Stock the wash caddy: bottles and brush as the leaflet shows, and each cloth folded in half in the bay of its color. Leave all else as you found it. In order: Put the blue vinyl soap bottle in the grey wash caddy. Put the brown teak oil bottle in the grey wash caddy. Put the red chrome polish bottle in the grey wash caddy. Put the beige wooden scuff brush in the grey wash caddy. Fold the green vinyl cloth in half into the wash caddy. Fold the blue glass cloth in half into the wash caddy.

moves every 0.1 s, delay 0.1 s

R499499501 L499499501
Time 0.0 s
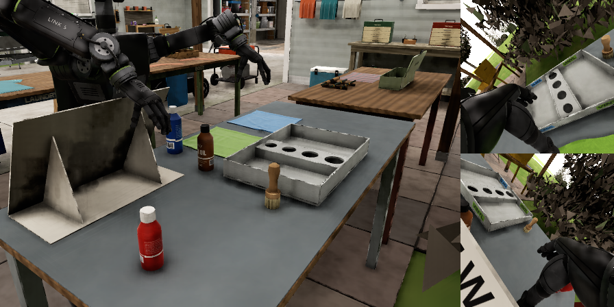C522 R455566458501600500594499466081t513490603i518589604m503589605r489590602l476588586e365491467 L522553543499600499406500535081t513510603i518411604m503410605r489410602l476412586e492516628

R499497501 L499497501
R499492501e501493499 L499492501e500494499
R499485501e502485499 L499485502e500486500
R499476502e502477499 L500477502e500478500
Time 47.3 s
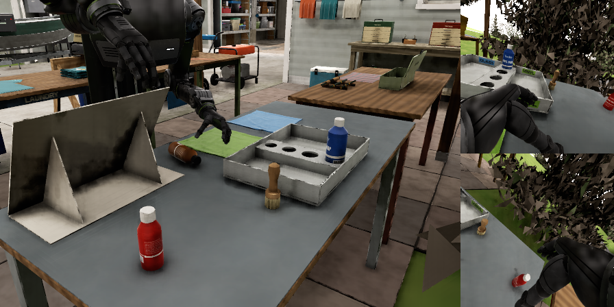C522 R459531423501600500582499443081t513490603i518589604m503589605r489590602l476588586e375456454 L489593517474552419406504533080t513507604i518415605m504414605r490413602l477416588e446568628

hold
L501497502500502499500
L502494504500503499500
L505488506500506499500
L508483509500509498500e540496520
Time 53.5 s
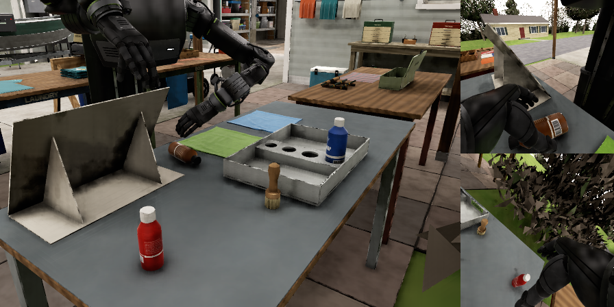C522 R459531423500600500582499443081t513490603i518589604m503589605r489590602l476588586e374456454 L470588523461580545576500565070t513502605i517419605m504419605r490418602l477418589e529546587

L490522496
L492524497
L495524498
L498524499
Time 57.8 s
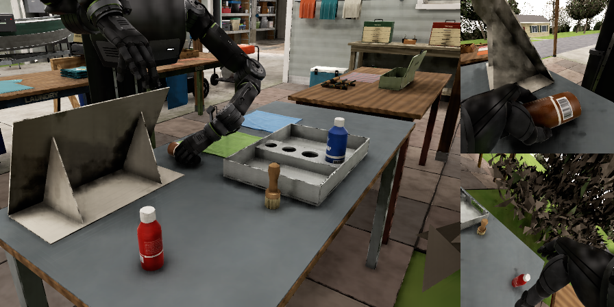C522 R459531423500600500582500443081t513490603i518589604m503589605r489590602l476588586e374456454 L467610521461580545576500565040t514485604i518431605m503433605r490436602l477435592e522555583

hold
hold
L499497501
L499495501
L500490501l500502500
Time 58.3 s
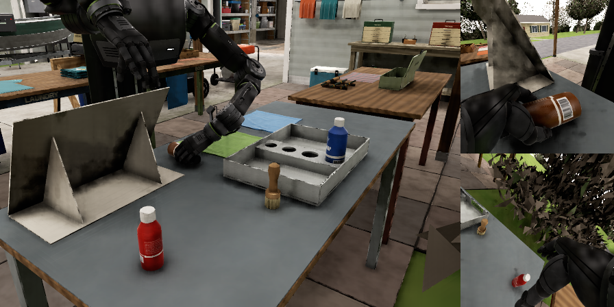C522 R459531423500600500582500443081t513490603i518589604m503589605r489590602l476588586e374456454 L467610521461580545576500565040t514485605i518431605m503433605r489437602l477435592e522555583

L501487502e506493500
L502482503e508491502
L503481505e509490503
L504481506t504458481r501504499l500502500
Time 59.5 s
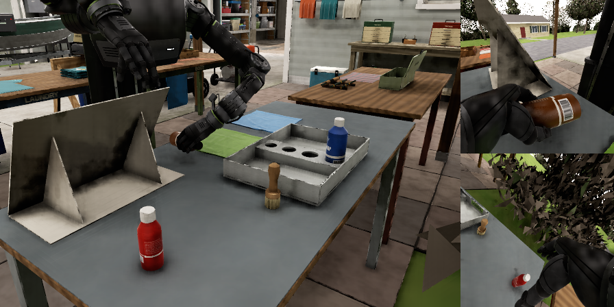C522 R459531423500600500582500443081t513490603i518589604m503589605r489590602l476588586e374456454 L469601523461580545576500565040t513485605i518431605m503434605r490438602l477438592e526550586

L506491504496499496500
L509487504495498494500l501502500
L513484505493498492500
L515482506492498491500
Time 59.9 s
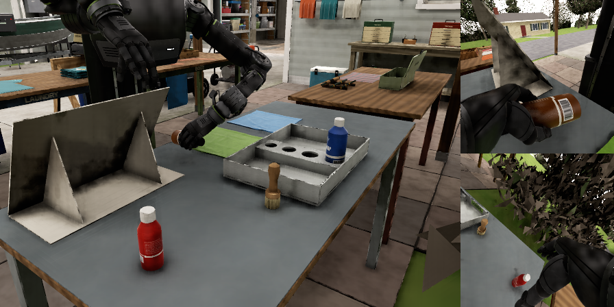C522 R459531423500600500582500443081t513490603i518589604m503589605r489590602l476588586e374456454 L471597523465585540575499567040t513485605i518431605m503434605r490438602l477439592e528547589

L517481506491498490500
L518481506490498490500
L519482505490498490500
L520482504490498490500
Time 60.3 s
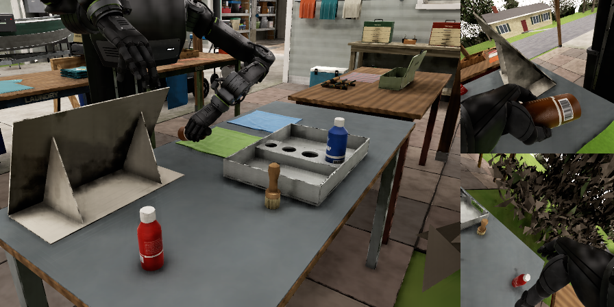C522 R459531423500600500582500443081t513490603i518589604m503589605r489590602l476588586e374456454 L478592525475592530573498569040t513485605i518431605m503434605r490438602l477439592e532542596

L521483503491497489500
L521484503491497489500
L520485504491497489500
L519486504491498490500
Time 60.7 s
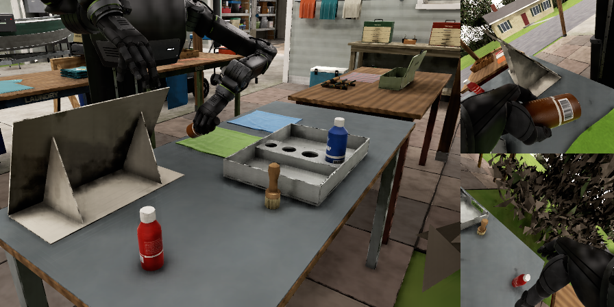C522 R459531423500600500582500443081t513490603i518589604m503589605r489590602l476588586e374456454 L485587525486597519570496571040t513485605i518431605m503434605r490438602l477439592e534537602

L519486504490498489500
L520487503490498489500
L520488503490497489500
L520489503490497489500
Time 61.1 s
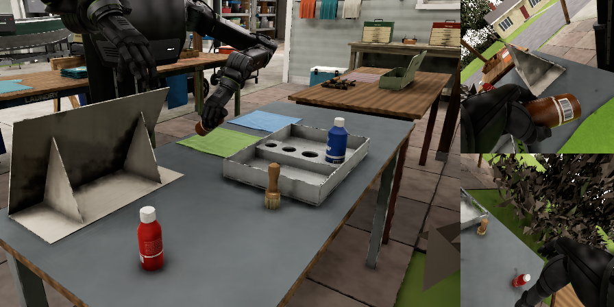C522 R459531423500600500582500443081t513490603i518589604m503589605r489590602l476588586e374456454 L492583526498600508568496574040t514485605i518431605m503434605r490438602l477439592e535534608

L520489504490497489500
L520488504490498489500
L520487503490498489500
L521488502490498489500
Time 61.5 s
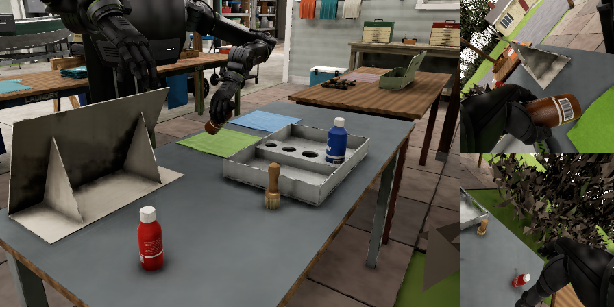C522 R459531423500600500582500443081t513490603i518589604m503589605r489590602l476588586e374456454 L498580526509600498565496576040t514485605i518431605m503434605r490438602l477439592e534531613

L520489501490497489500
L520490501490497489500i498529493l502500500
L520492501490497489500
L521494500491498489500
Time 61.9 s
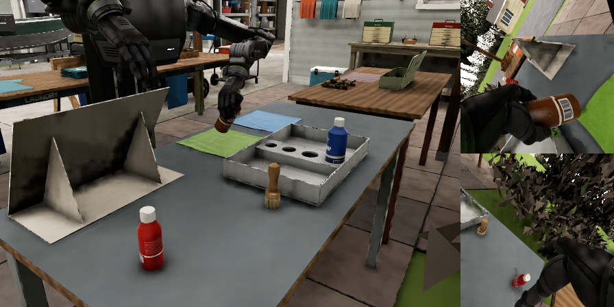C522 R459531423500600500582500443081t513490603i518589604m503589605r489590602l476588586e374456454 L505576526522597487562496578040t514485605i517431605m503434605r490438602l478439592e533529619

L523496500491498489500l500499500
L525496500491498490500
L526497499491498490500
L527498498492498491500
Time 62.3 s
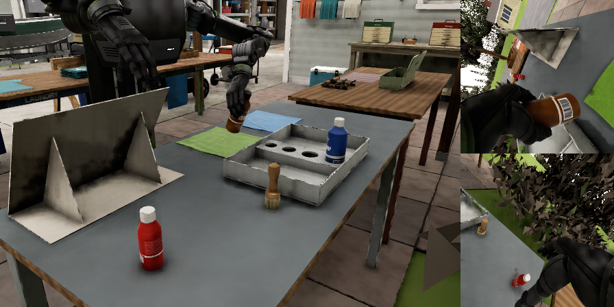C522 R459531423500600500582500443081t513490603i518589604m503589605r489590602l476588586e374456454 L515575525535591477560497580040t514484604i517431605m503434605r490438602l478438592e531527625

L528499498492497491500t502459482r501503500l499500500
L529499498491497490500
L529500498491498490500
L529501498491498490500r500504499l500501500
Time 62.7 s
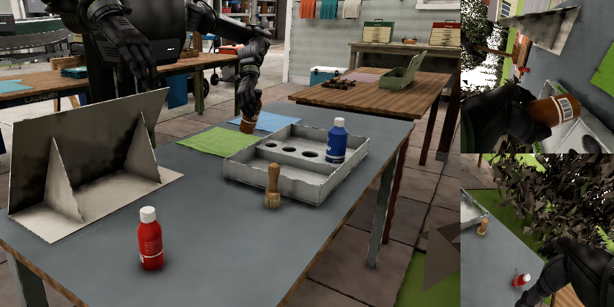C522 R459531423500600500582500443081t513490603i518589604m503589605r489590602l476588586e374456454 L525575524545584470557499582040t514484605i517431605m503434605r490438602l477438592e530526628

L530501497491498490500
L530501497491497490500
L531501495492498491500
L532501495493498492500l500502500
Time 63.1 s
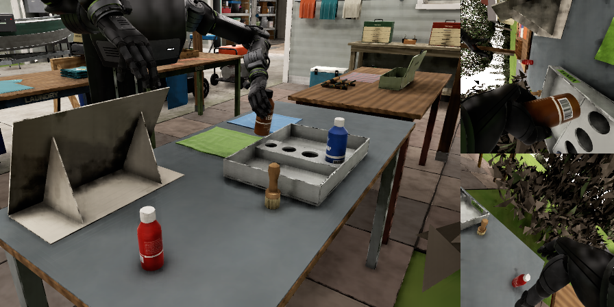C522 R459531423500600500582500443081t513490603i518589604m503589605r489590602l476588586e374456454 L535575523554576464555501584040t514484605i516431605m503434605r490439602l477438592e529527630

L532501494494498493500e502500496
L532500493495498494500e504499493
L532500492496499495500
L532500490497499496500t501459482l501499500
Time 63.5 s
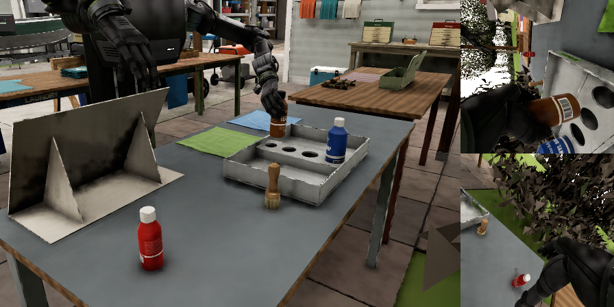C522 R460531423500600500582499443081t513490603i518589604m503589605r489590602l476588586e374456454 L546576520560569460554502584040t514484605i516431605m503434605r490439602l476440592e530526629

L531501489
L530502487
L528504486l500501500
L527507485
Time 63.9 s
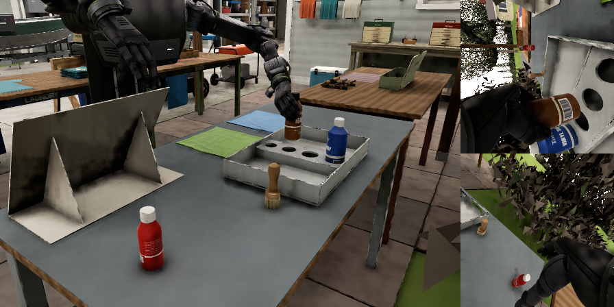C522 R460531423500600500582499443081t513490603i518589604m503589605r489590602l476588586e374456454 L557577516562568460553502585039t513484604i516431605m503434605r490439602l477439592e533526623

L524510485
L522512485
L517513488
L512512491
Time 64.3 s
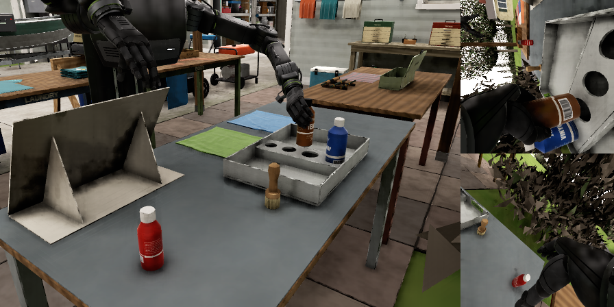C522 R460531423500600500582499443081t513490603i518589604m503589605r489590602l476588586e374456454 L564580511562568460553502585039t513484604i516431605m503434605r490439602l477439592e535525618

L507509494
L503506497
L501503499
hold
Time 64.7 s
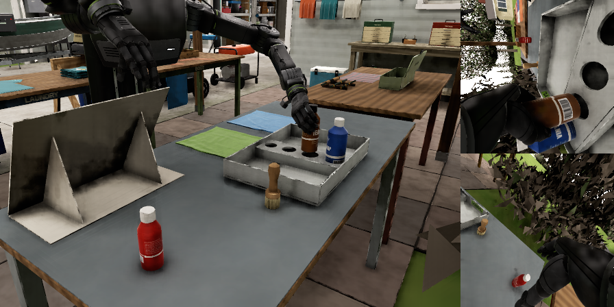C522 R459531423500600500582500443081t513490603i518589604m503589605r489590602l476588586e374456454 L567584509562568460553502585039t513484604i516431605m503434605r490439602l477439592e537525613

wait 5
L498498500
hold
hold
hold
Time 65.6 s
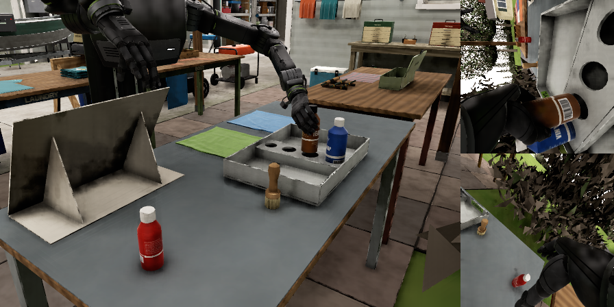C522 R459531423500600500582500443081t513490603i518589604m503589605r489590602l476588586e374456454 L567584509562568460553502585039t513484604i516431605m503434605r490439602l477439592e537526612

L499499501
L500500501501500500500
L501502501502500500500
L502503500503500500500
L501506500
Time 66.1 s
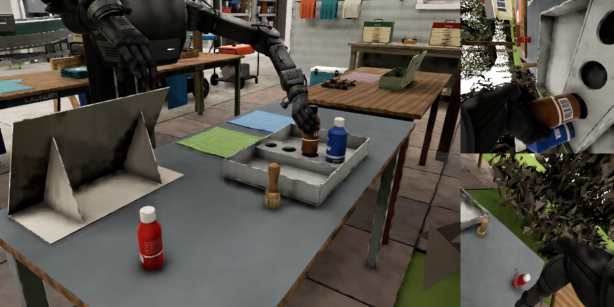C522 R459531423500600500582500443081t513490603i518589604m503589605r489590602l476588586e374456454 L568585509562568461553501585039t513484604i516431605m503434605r490439602l477439592e537525612

L500509500
L500511501
L500513502
L499513501
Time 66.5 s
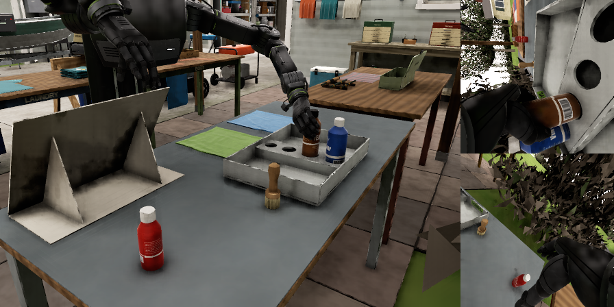C522 R459531423500600500582500443081t513490603i518589604m503589605r489590602l476588586e374456454 L568588509562569462553500585039t513484604i516431605m503434605r490439602l477439592e537526610

L498513500
L498512500
L499511501
L499510501
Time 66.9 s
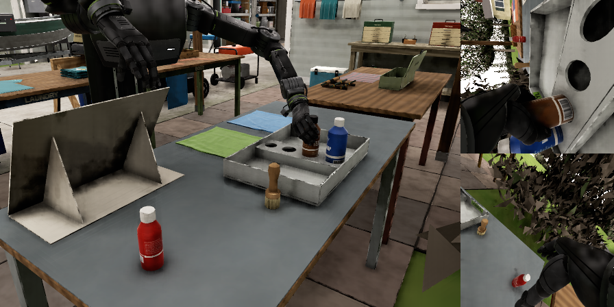C522 R460531423500600500582500443081t513490603i518589604m503589605r489590602l476588586e374456454 L568592508562569462553500585039t513484604i516431605m503434605r490439602l477439592e537528609

L500509501
L499507501
L498504501
hold
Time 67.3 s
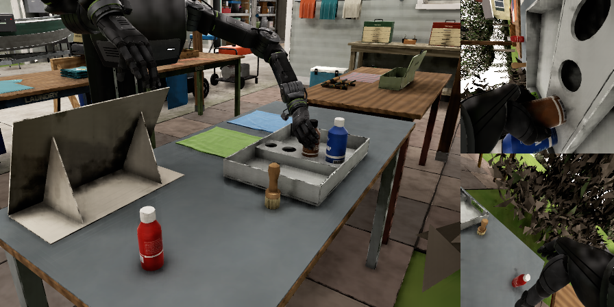C522 R459531423500600500582500443081t513490603i518589604m503589605r489590602l476588586e374456454 L568595508562569462553500585039t513484604i516431605m503434605r490439602l477439592e537529608

Lt502459482m501513497l499500500
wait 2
L500501501
Lt501468489i501522496m501510498r501503500
Lt500488498i500508500m500504500r500501500
Lt500501500i499500500m500499500r500499500l500499500
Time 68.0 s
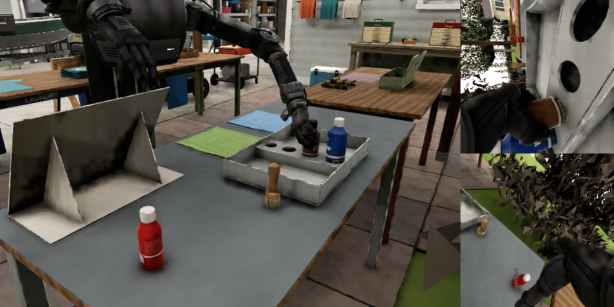C522 R459531423501600500582499443081t513490603i518589604m503589605r489590602l476588586e374456454 L568596509562569462553500585040t512485605i517431606m503434605r490438602l475439592e536529608

Lt500501500i499499500m500499500l500498500
Lt500501500i500498500m500498500r500498500l500497500
Lt501501500i500498500m500498500r500498500l500497500
L499500501t501498500i501499500m500502500r500498500l501496500
Lt500499500i500501500m500501500r500501500l501500500
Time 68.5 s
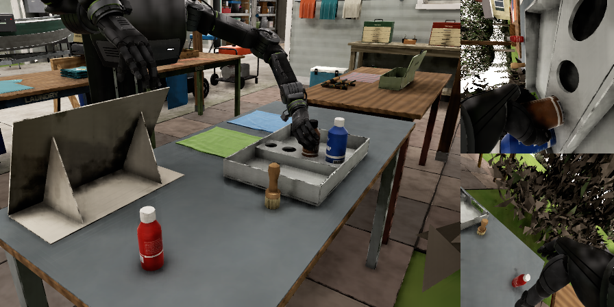C522 R459531423500600500582500443081t513490603i518589604m503589605r489590602l476588586e374456454 L568596509562569462553500585045t512487605i517428606m503432605r489436602l476434592e536529608

Lt499500500i500501500r500501500l500502500
Lt500502500i499499500m500498500r500499500l499501500
Lt500503500i500498500m500497500r500498500l499499500
Lt500503500i500497500m500497500r500497500l500497500
Lt501507500i501495500m500496500r500491500l501490500
Li501497500l501490499
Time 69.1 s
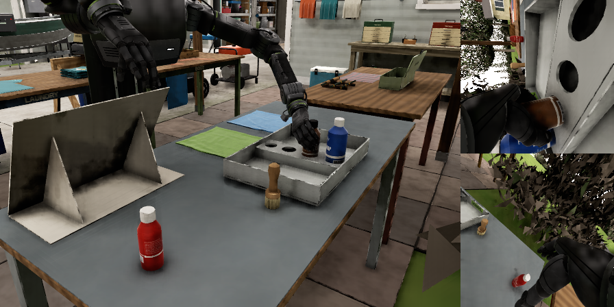C522 R459531423500600500582500443081t513490603i518589604m503589605r489590602l476588586e374456454 L568596509562569462553500585050t511490605i516426606m503429605r489434602l475434592e537529607

Lt501504500i501500500r500494500l502493499
Li501503500
Lt500504500i501499500m501496500r500495500l501495498
Lt500508500i500493500m501491500r500492500l500493497
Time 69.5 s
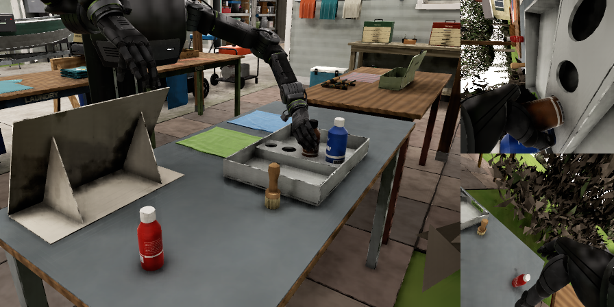C522 R459531423500600500582500443081t513490603i518589604m503589605r489590602l476588586e374456454 L568596509562569462553500585057t512495605i517425606m503427605r489426602l477425592e537529607

Lr500493500
hold
hold
hold
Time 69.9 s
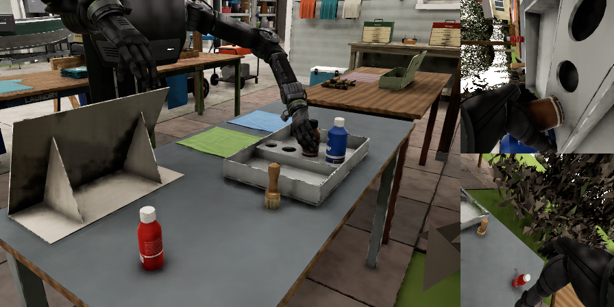C522 R459531423500600500582500443081t513490603i518589604m503589605r489590602l476588586e374456454 L568596509562569462553500585073t512503605i517418606m504418605r489418602l477420590e537529607

L496498502
L492495504
L486491509
L482486513
L478481517
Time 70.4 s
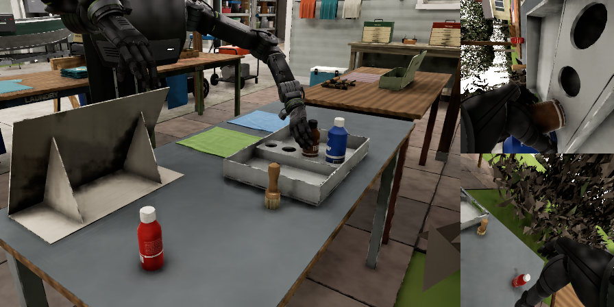C522 R459531423500600500582500443081t513490603i518589604m503589605r489590602l476588586e374456454 L565595510562569462553500585073t512503605i517418606m504418605r489418602l477420590e535531610

L476478519
L475475521
L476473523
L479474524
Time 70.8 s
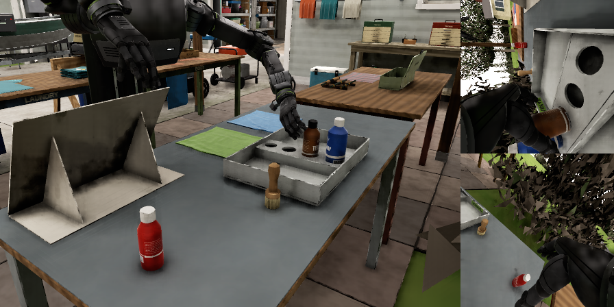C522 R459531423500600500582500443081t513490603i518589604m503589605r489590602l476588586e374456454 L557586517562569462553499585073t512503605i517418606m504418605r489418602l477420590e531531622

L481477526
L484479528501500501500
L486481530501501502500t500499500i500501500m500501500
L488482532502501504500t501495501
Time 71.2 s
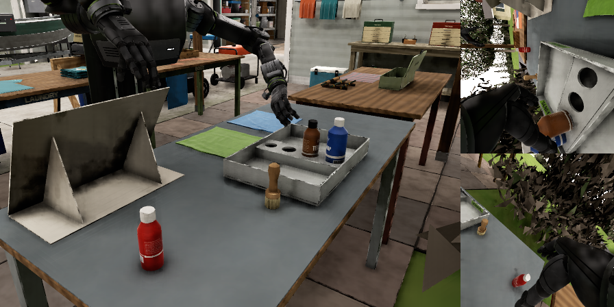C522 R459531423500600500582500443081t513490603i518589604m503589605r489590602l476588586e374456454 L552580525562569462553499585073t512503605i517418606m504418605r489418602l477420590e529527630

L490483533503501505500t500499500r500501500
L492483533505500507500t500495501i500502501m500501500
L493484534506500508500t500501500i500501500l500499500
L494484535507501510500t500496500i500502500m500501500
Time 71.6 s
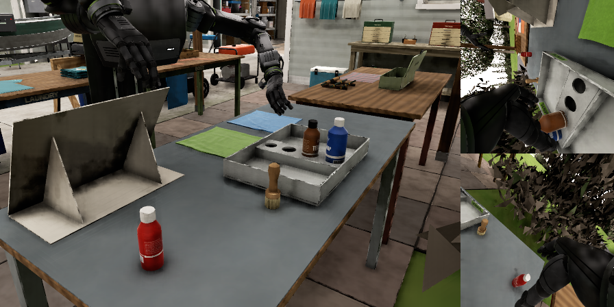C522 R459531423500600500582500443081t513490603i518589604m503589605r489590602l476588586e374456454 L548573536557575465553499584067t512499605i517420606m504419605r489419602l477420590e525516640

L495485536507501511500t500502499i500498499m500501500r500501500
L496485538508501513500t500499500i500499500m500501500
L498486539509501514500t500490501i500506501m500505500r500502500l500501500
L501487540510501515500t500499500i500501500m499500500
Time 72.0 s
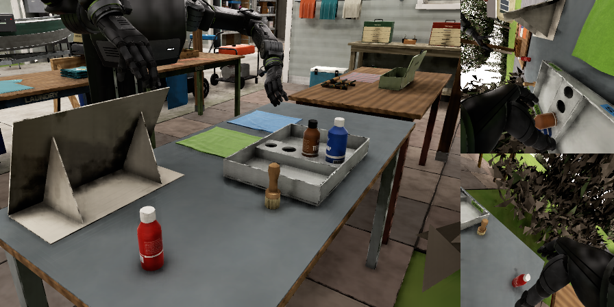C522 R459531423500600500582500443081t513490603i518589604m503589605r489590602l476588586e374456454 L546569549546584472554499584063t513497605i517421606m504421605r489420602l477420590e520509648

L503488541511502516500t500493500i500503500m500501500r500502500l500501501
L504489542512502518500t500506499i500497499
L505490543512502519500t500502500i500499500m500502500r500502500l500502501
L506493545513502521500t501492499i500505500m500505499
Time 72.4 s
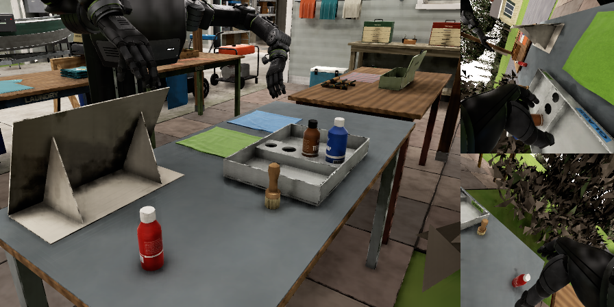C522 R459531423500600500582499443081t513490603i518589604m503589605r489590602l476588586e374456454 L547566561531593481556498583061t512496605i517422606m504422605r489422602l477421590e516506651

L508495546514501521500t500502500i500501500m500500499
L508497542513501519500t500494500i500504500m500502500r500501500
L508497536511501516500t500505499i500499499m500499500
L507497526508501512500
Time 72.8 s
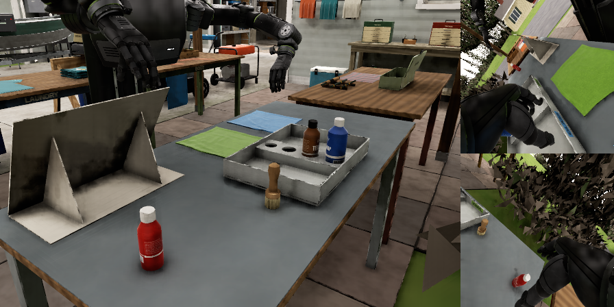C522 R460531423500600500582499443081t513490603i518589604m503589605r489590602l476588586e374456454 L548565576509599494558499582055t513492605i517425606m503425605r489423602l477422591e515504652

L505498518506501509500
L503499510
hold
hold
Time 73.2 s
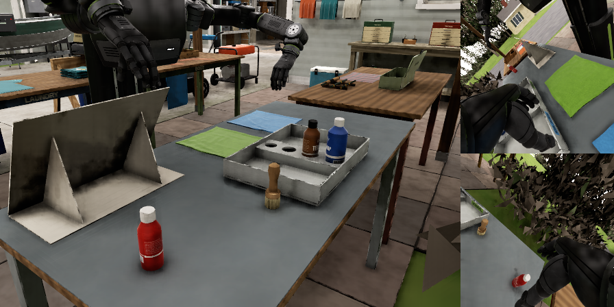C522 R460531423500600500582500443081t513490603i518589604m503589605r489590602l476588586e374456454 L550565582499600500559500581060t513497604i517424605m503424605r489424602l477422591e516505651

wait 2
R498499500
R496499496
R490499490500501499500
R483498483499503498500
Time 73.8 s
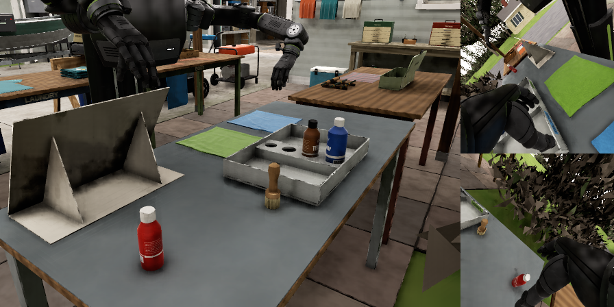C522 R459531422500600500582499443081t513490603i518589604m503589605r489590602l476588586e373456454 L550565582499600501559500581060t513497604i517424605m503424605r489424602l477422591e516505651

R476499476499504496500e477516502
R470502470499504496500e471524501
R465507467500503495500e468532500
R463514466501502495500e468538499
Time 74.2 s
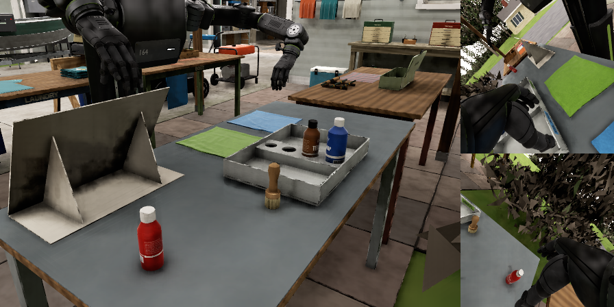C522 R452531415504600499580496440081t513490603i518589604m503589605r489590602l476588586e367460455 L550565582499600500559500581060t513497604i517424605m503424605r489424602l477422591e516505651

R464522468501500495500e469545497
R469531472502498495500e473552494
R477540478502494496500e480556491
R488547483502490496500e488558488
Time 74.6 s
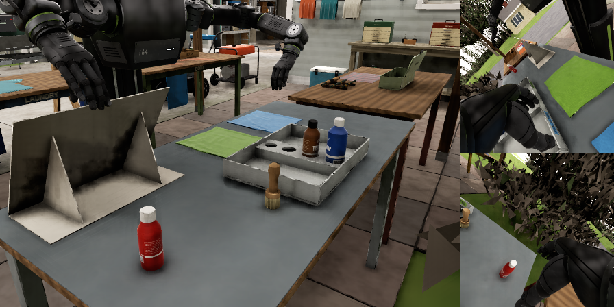C522 R440540403512599501580492440081t513490603i518589604m503589605r489590602l476588586e355479453 L550564582499600500559500581060t513497604i517424605m503424605r489424602l477422591e516505651

R501551489501485497500e500557483
R515551494500481498500e510553479
R526548499498478499500e519547476
R534542501495476500500e527539476 Le500500500
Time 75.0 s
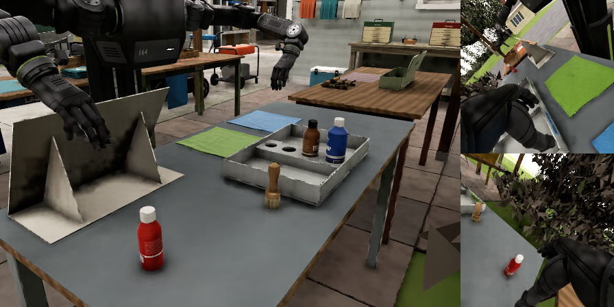C522 R442555400514599505588490454081t513490603i518589604m503589605r489590602l476588586e355493449 L550564582499600501559500581060t513497604i517424605m503424605r489424602l477422591e516505651

R538535502492474501500
R539526501489473503500
R537518499486473504500e536512477
R533511495485475505500e536501480 Le501499499
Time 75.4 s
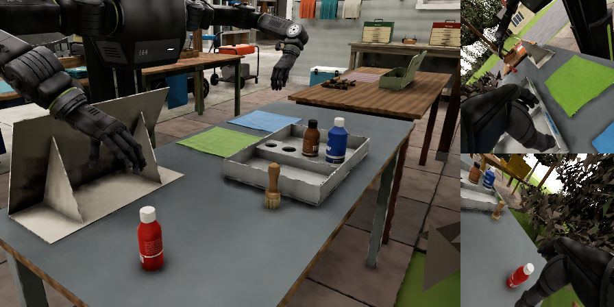C522 R456567400511599499598489486081t513490603i518589604m503589605r489590602l476588586e368505440 L550565582499600501559500581060t513497604i517424605m503424605r489424602l477422591e516505651

R529503491484477505500e534493483 Le501500499
R523497488484480505500e531487486 Le501502500
R517493486484483505500e526486490
R511492488487487505500e520487493
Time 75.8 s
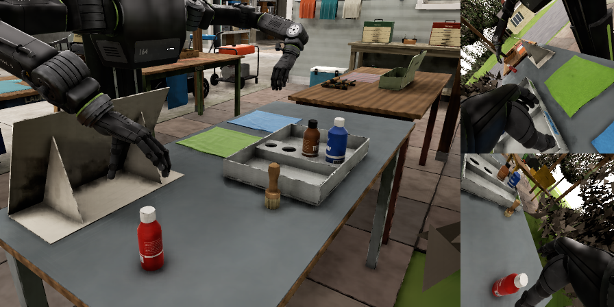C522 R464568396508598484599494512081t513490603i518589604m503589605r489590602l476588586e378503435 L550565582499600501559500581060t513497604i517424605m503424605r489424602l477422591e516505651

R506492490490490504500e515488495 Le501500499
R503494493493493503500
R501496496
hold
